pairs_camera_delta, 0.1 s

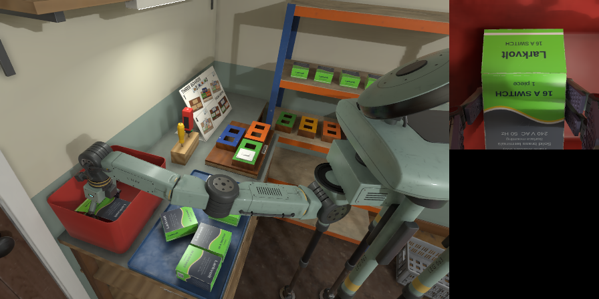R -414 204 857, -22 75 63, 31 -56 77, 93. Base. Camera 788, 6 -80 -60

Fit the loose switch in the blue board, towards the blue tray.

position x=+1 y=-5 z=-3 rotation rx=-0.1 ry=+0.0 rz=+0.0 grip=+6 | base forward=+0 left=+0 turn_left=+0.0
